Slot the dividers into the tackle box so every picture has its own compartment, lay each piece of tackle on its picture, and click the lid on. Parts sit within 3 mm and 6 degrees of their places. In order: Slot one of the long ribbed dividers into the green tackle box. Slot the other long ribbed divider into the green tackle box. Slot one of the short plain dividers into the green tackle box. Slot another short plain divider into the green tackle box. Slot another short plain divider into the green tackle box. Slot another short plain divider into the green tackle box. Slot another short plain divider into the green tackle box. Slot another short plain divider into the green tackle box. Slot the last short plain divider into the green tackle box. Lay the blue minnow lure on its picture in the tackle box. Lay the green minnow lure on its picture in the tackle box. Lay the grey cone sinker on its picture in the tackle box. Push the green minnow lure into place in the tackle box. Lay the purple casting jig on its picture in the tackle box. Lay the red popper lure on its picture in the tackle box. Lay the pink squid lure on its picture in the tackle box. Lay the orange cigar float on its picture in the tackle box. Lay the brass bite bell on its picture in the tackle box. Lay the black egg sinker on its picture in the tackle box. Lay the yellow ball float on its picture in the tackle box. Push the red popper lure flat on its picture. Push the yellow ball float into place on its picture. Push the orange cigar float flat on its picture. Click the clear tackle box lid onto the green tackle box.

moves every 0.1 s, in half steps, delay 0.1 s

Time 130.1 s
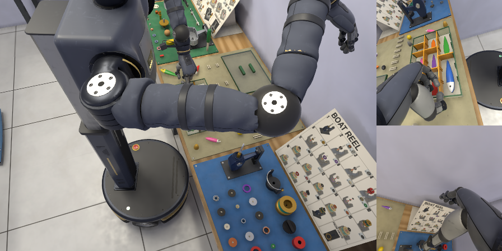C558 R594613384500600500600500499096t515488623i521606624m504606625r487607622l472604602e542593313 L498730453475597502446484582005t517467607i518439608m507456574r490460566l478460559e476623524

L491500533498550490500
L492500531496546489500
L492500531494544489500
L492500535492548490500
L491500540488554490500
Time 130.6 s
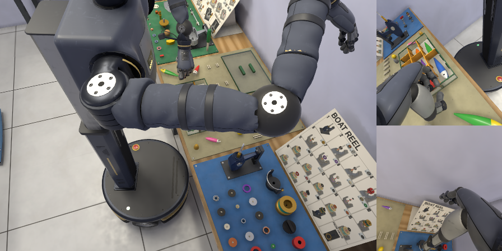C558 R594613384500600500600500499096t515488623i521606624m504606625r487607622l472604602e542593313 L496731463487599509484489598005t517467607i518439608m507456574r490460566l479461560e475619525

L490502542486556490500
L491502538484552491500
L493500533485546495500
L497500525488534496500
L499500515493522498500
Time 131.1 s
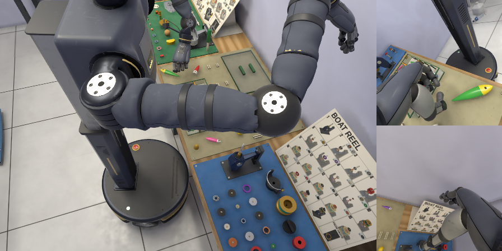C558 R594613384500600500600500499096t515488623i521606624m504606625r487607622l472604602e542593313 L494731473498600499530502595005t517467607i518439608m507456574r490460566l479461560e473619525

L498500507497512499500
L499500503500504500500
hold
hold
L498514501t500502500i500498499
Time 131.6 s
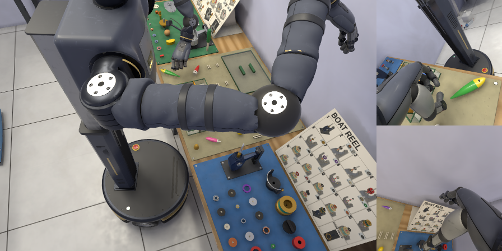C558 R594613384500600500600500499096t515488623i521606624m504606625r487607622l472604602e542593313 L494731475498600496540504591005t517467607i518439608m507456574r490460566l479461560e474619525

L498526501
L499538503
L498546501
L498550501
L498548501502502499500
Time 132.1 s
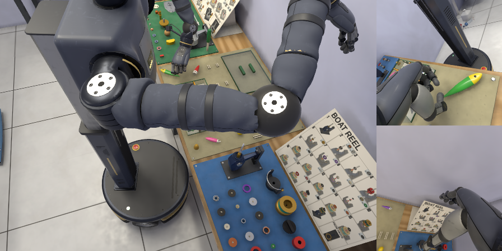C558 R594613384500600500600500499096t515488623i521606624m504606625r487607622l472604602e542593313 L494741475498600496540505591007t517469607i518437607m507456574r490460566l479461560e480625523

L500540500
L500532500500500500500
L500522500
L500512500
L500506500
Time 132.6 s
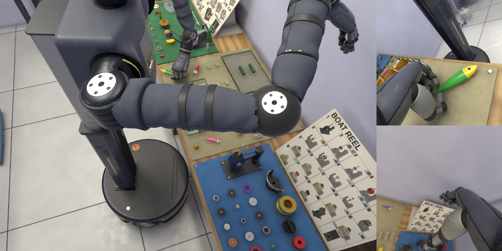C558 R594613384500600500600500499096t515488623i521606624m504606625r487607622l472604602e542593313 L494749475498600496541504591007t517469607i518437607m507456574r490460566l479461560e484631521

hold
hold
Lt500496500i500504500
Lt500495500
Li501505500
Li501505500
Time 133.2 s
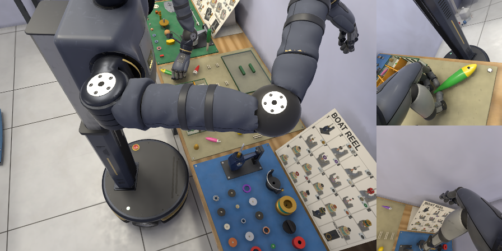C558 R594613384500600500600500499096t515488623i521606624m504606625r487607622l472604602e542593313 L494749475498600496541504591003t517466606i518440608m507456574r490460566l479461560e484631521

Li501505500
Li500502500
L500500500t501501499i500501499
Lt501498498i500503498m500500497r500500498l500500498
Lr500500497
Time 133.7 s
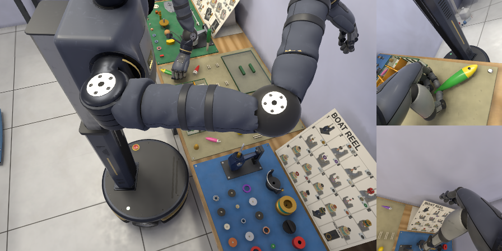C558 R594613384500600500600500499096t515488623i521606624m504606625r487607622l472604602e542593313 L494749475498600496541504591001t517465606i519443608m507456574r490460566l479461559e484631521

Lt500499499i500501499m500500497l501500497
Lt500498500i500502500m500500497r500500497
Lm500500497r500500497l500500498
Lm500500497l500499498
Lr500499498
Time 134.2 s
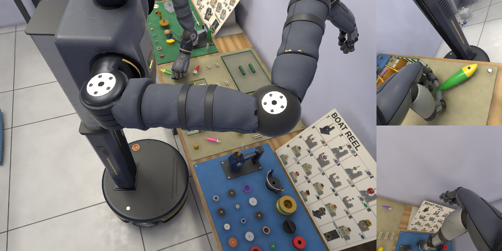C558 R594613384500600500600500499096t515488623i521606624m504606625r487607622l472604602e542593313 L494749475498600496541504591000t517465606i519444608m507456569r490460561l479461556e484631521

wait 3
Lt500499499
Lt500500499i500501500
Lt500502500i500498500
Lt500503501i500497500
Lt500503501i500497500
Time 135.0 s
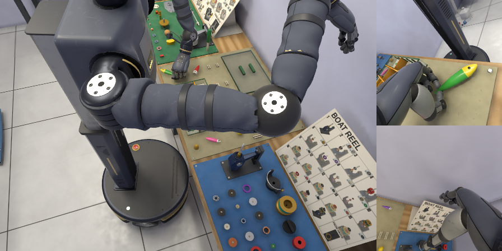C558 R594613384500600500600500499096t515488623i521606624m504606625r487607622l472604602e542593313 L494749475498600496541504591002t517467606i519443608m507456568r490459560l479460555e484631521

hold
Lt500501500
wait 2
Lt500496500i500505500m499500507r500501506l500501505
hold
Lt500496500i500505500
Lt500501500i500501500
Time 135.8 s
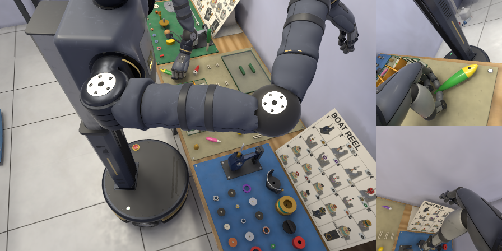C558 R594613384500600500600500499096t515488623i521606624m504606625r487607622l472604602e542593313 L494749475498600496541504591000t517465606i519444608m506456573r490460565l479461559e484631521

Lt501499499i501503498m500500499r500500499l500500499
Lt501496497i501505496m500500497r500500497l500500497
Li501505497l501500497
Lt500495498m500500497r500500497
Lm500500497r500500497l501499497
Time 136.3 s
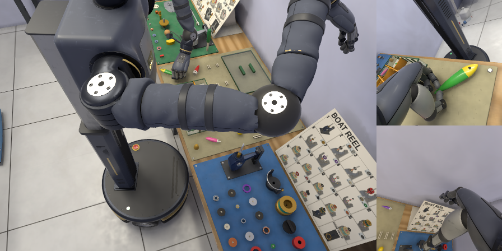C558 R594613384500600500600500499096t515488623i521606624m504606625r487607622l472604602e542593313 L494749475498600496541504591000t518465605i519446607m506456571r491460563l479461557e484631521

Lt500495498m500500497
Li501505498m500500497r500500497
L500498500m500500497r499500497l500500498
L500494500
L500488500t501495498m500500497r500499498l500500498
